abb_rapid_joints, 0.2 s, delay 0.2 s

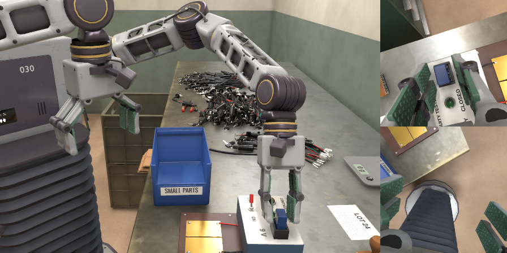R joints 108 20 -84 91 -73 101 -106, 507 21 266, 0 0 -100, 0 -100 0, 112. L joints -61 143 46 73 131 -52 -27, 753 253 121, 30 -29 -91, -71 -70 0, 36. Torso joints 207. Camera 1010 -239 521, -66 64 -39, 69 72 0
T_ROB_R: MoveAbsJ [108.2,20.0,-84.2,91.4,-72.5,101.2,-106.0], vmax, fine, tool0;
T_ROB_R: g_MoveTo 111.9;
T_ROB_L: MoveAbsJ [-61.2,143.2,46.4,73.1,131.2,-51.7,-27.1], vmax, fine, tool0;
T_ROB_L: g_MoveTo 35.7;
Set_torso [207.5];

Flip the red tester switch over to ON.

T_ROB_L: MoveAbsJ [-59.2,142.5,46.1,73.7,131.0,-54.6,-26.8], vmax, fine, tool0;
